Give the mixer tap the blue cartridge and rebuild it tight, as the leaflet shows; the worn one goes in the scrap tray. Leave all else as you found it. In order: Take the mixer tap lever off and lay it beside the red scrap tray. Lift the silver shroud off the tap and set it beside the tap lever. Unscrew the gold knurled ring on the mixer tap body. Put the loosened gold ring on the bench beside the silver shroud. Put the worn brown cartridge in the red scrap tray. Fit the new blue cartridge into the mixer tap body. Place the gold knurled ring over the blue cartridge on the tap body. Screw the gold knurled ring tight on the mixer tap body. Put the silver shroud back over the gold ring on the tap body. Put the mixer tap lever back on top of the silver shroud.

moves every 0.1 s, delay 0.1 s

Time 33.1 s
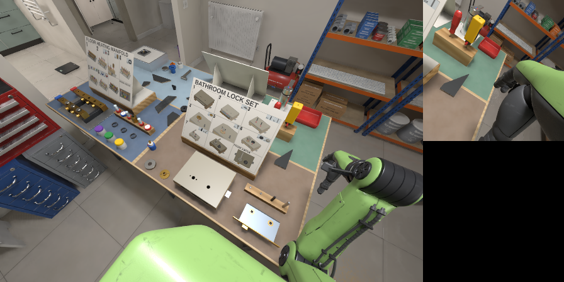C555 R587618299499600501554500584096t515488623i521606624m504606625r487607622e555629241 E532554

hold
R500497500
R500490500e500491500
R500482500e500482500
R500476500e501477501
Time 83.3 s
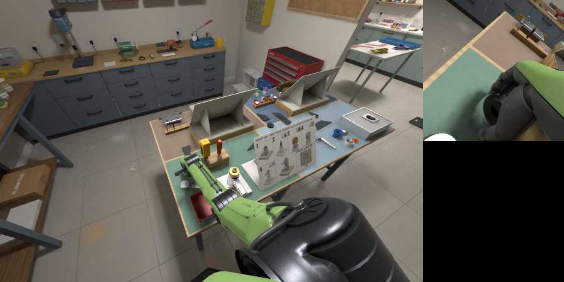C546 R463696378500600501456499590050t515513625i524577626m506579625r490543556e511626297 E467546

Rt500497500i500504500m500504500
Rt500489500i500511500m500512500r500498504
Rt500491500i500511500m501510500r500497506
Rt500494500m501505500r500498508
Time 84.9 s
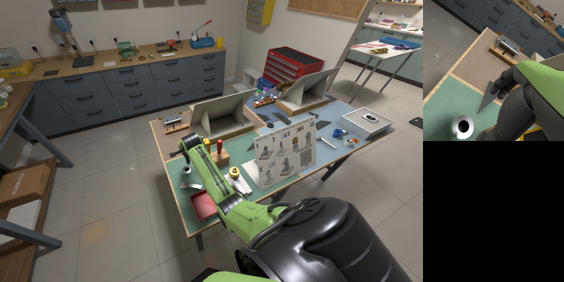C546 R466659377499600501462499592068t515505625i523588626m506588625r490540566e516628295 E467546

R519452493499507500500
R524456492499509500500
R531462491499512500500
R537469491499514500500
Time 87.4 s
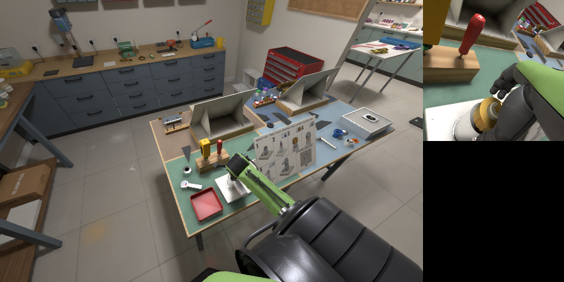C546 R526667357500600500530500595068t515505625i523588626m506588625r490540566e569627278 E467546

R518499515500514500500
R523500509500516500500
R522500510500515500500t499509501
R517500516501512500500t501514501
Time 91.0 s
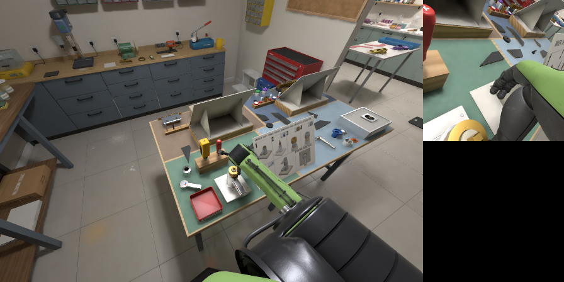C546 R536667368500600500553500585071t501503622i523588626m506588625r490540566e566625288 E467546

R473499502501487500500t514502502
R479499491501488500500t514491502
R490499483501492500500t511485502
R500500480500496500500t506482501
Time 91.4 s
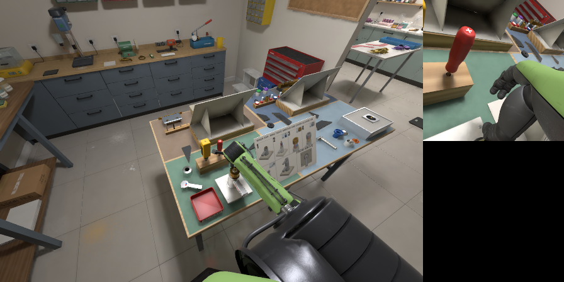C546 R527666370499600500537500593051t516522623i523588626m506588625r490540566e562627287 E467546

R509500480500501500500t500483501
R515501483500506500500t496485500
R522501489500511499500t490491500
R525501497500514500500t488499500
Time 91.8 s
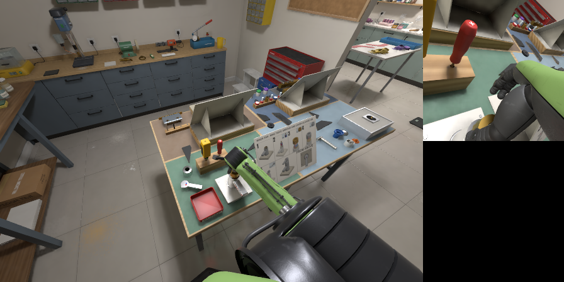C546 R529666364499600501538500592074t528500624i523588626m506588625r490540566e567626283 E467546

R522501506500514500500t488504500
R517502515500512500500t490510501
R506502521500505500500t498512501
R495500523500498500500t506512501
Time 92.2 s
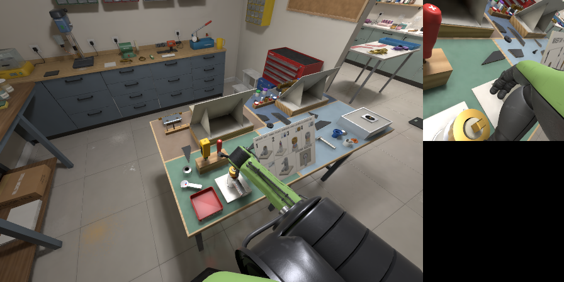C546 R536666365499600501555500584078t507495623i523588626m506588625r490540566e569624286 E467546

R485498519500492500500t511510501
R477497513501488500500t516507502
R474497503501487501500t520498502
R477499493500489500500t517489502
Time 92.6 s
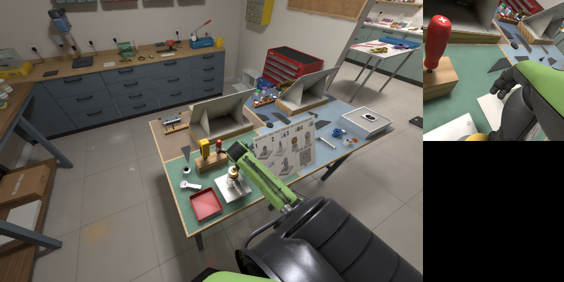C546 R531666371500600500545500589055t504519622i523588626m506588625r490540566e562625288 E467546

R487500484500492500500t511485501
R499499480501496500500t504487500
R508499480501501500500t500492500
R512501483500503500500t497495500
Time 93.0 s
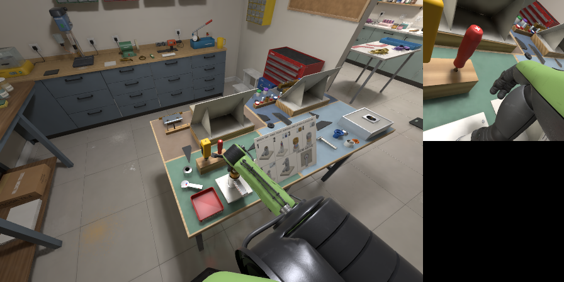C546 R526666367500600500534500594067t524506624i523588626m506588625r490540566e564627285 E467546

R505503483500499500500
R496504482500494500500t494503501
R493502487500494500500t493504500
Rt494504500
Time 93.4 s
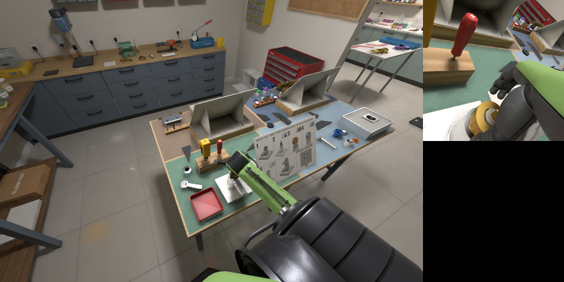C546 R528667359499600501533499594073t521501624i523588626m506588625r490540566e569627279 E467546

hold
Rt498502500
hold
hold
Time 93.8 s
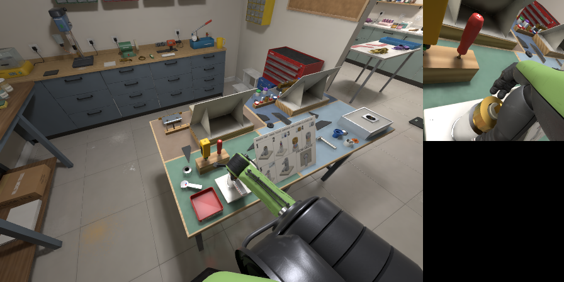C546 R527667358499600501531500595069t515505624i523588626m506588625r490540566e569627278 E467546

Rt500505500i500496500m500495500
Rt500505500
Rt500505500i500496500m500495500
Rt500505500i500496500m500495500
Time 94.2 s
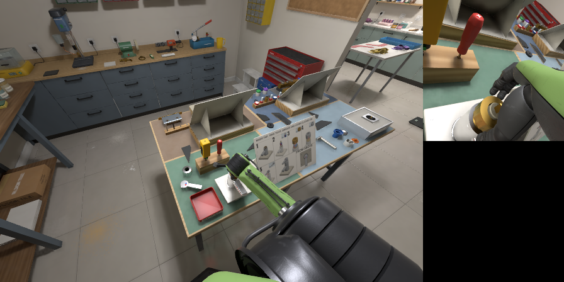C546 R527667358499600501531500595062t515508624i523585626m506585625r490540566e569627278 E467546

Rt500505500i500496500m500495500
Rt500504500i500495500m500495500
Rt500504500i500495500m500495500
Rt500504500i500495500m500495500
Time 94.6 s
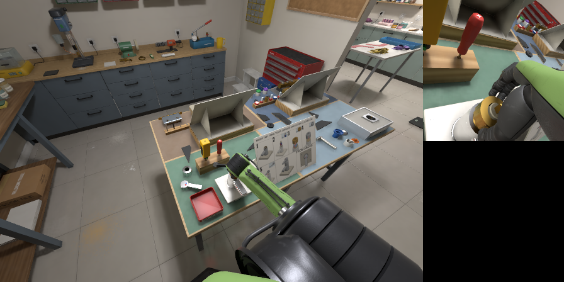C546 R527667358499600501531500595051t515514624i523581626m506579625r490540566e569627278 E467546

Rt500504500i500495500m500495500
Rt500499500i500495500m500495500
Ri500494500m500500499
Rt500501500i500499500m500499500
R500494500500501500500t501518498i500494499m500493498r500500499
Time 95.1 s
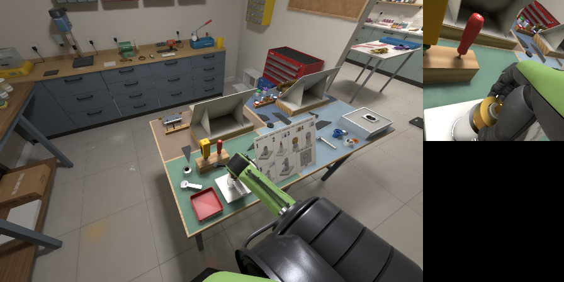C546 R527667358499600501531500595045t515514624i524574626m506574626r490540566e569627278 E467546

R500483500500504499500t503533492i499487497m500485496r500500497
R500471500500508499500t504542485i498480494m499480492
R500463500500510500500t503540486m499479492r500500497
R500468500500509500500t503540486i497477494m499477492r500500497
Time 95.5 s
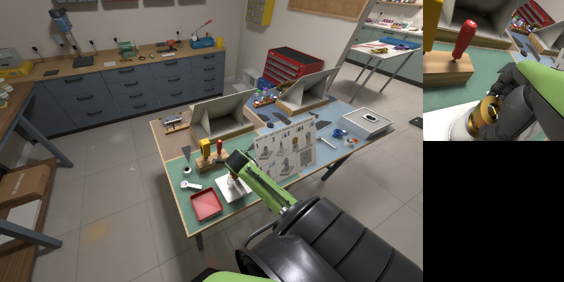C546 R527660358500600501536499593040t516519624i524573626m506574625r490540563e568626281 E467546

R500483500
R500496500500501500500r500500497
hold
Rt504541485r500501497
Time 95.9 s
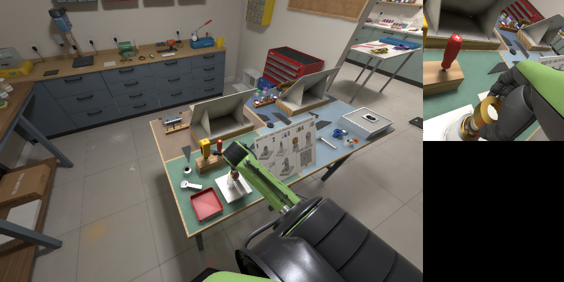C546 R527652358500600501544499590040t515518625i524572626m505573625r490540560e567625285 E467546

hold
R499497500
R496487501t503541485r500501499
R490476502500499500500
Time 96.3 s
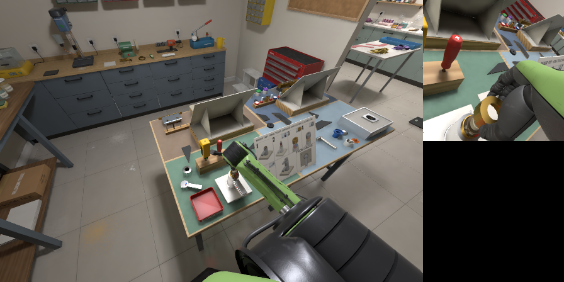C546 R527651358500600501544499590040t516518625i524573626m505573625r490541557e567625285 E467546

R479471504499494500500
R469472506499488500500r500501499
R463478507499483500500
R463484507500482500500
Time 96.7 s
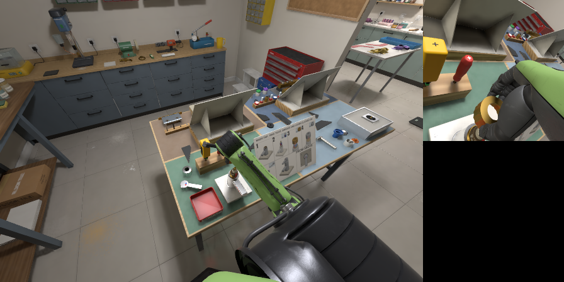C546 R517640360500600500533499594040t515518625i524572626m505573625r490542556e559626291 E467546

R464490506500482500500
R463494506500482501500
R461498507500481501500
R459501508500481500500
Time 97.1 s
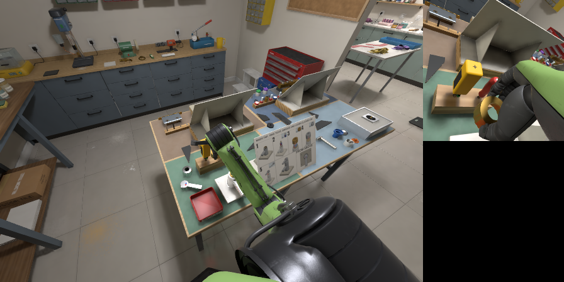C546 R502636363500600500507500600040t515518625i524572626m505573625r490543556e545629294 E467546

R457504508500482500500
R456507508500482501500
R453512509500482501500
R452517510500482501500
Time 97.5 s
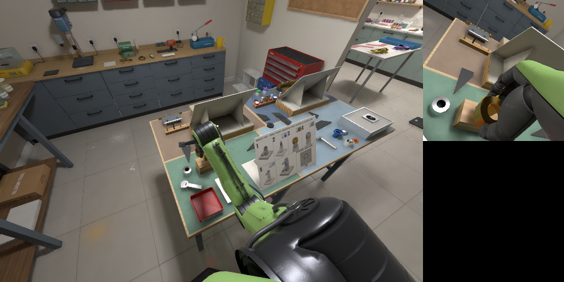C546 R484639367500600500480500598039t515518625i524572626m505573625r490543556e530630295 E467546

R452522510500483501500
R455527508501485501500
R459532506501487501500
R463538505500489500500
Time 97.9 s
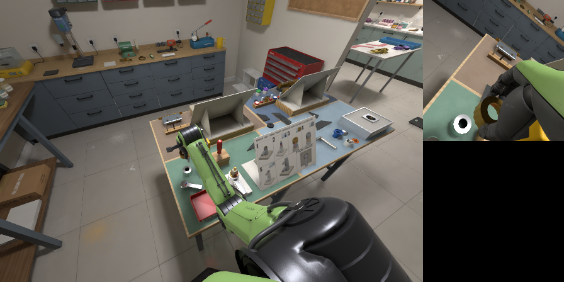C546 R465649371500600500457500590039t515518625i524572626m505573625r490543556e515628294 E467546

R467542505500491500500
R471546505500493500500
R478548504501495501500
R486549502501496500500
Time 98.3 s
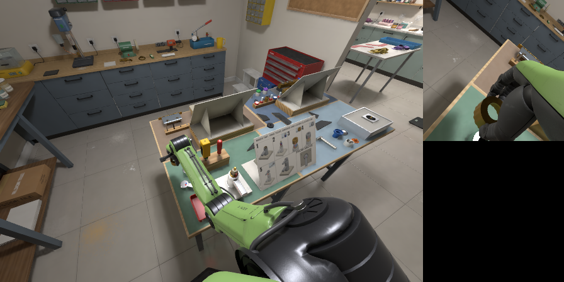C546 R451667373501600499446501584039t515518625i524572626m505573625r490543556e507626294 E467546

R492549502
R496548502
R499543502500500500500
R500535502
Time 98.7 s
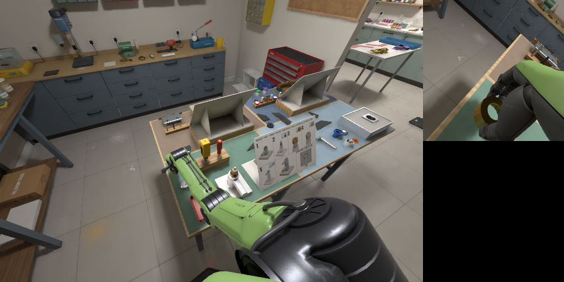C546 R447687374501600499443501582039t515518625i524572626m505573625r490543556e503624296 E467546

R501526501
R501517500
R501508500
hold
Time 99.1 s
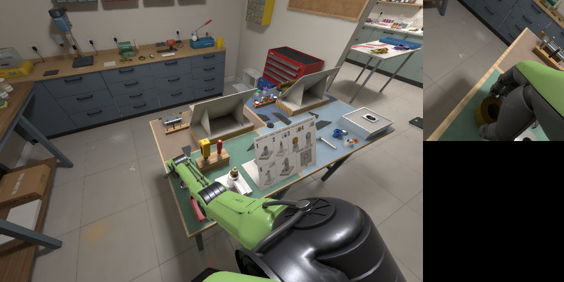C546 R447697374501600500443501582039t515518625i524572626m505573625r490543556e501620300 E467546

hold
R500500500t501532490i497483495m501483494
Rt500511498i499494499m501494499
Rt500499500i500501500m500501500
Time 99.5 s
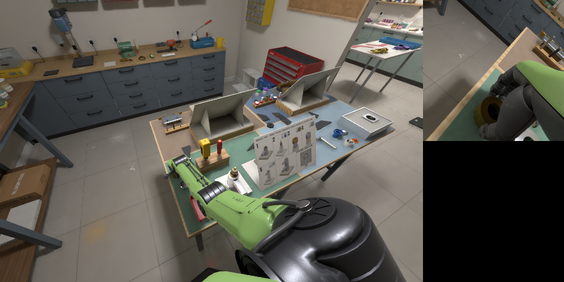C546 R447697375501600500443501582040t515518624i524572626m505573625r490543556e500620300 E467546

R500500500t501499500i500503500m499502500
Rt501498500i500504500m499503500
Rt500497500i500504500m500504500
Rt500490500i500510500m501512500r500498504
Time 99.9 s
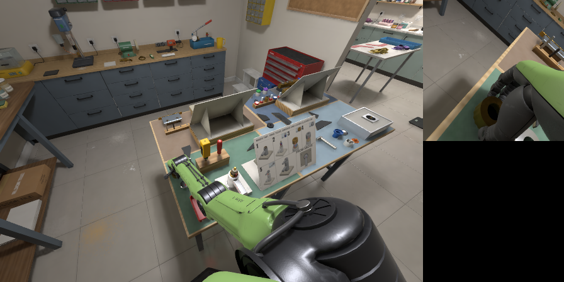C546 R447697375501600500443501582046t516515625i524576626m505576626r490543556e500620300 E467546

Rt500492500m501509500r500497506
Rt500495500i499507500r500497507
Rt500500499m501501500r500499506
R500497500t500505500i499496500m501496500r500501505
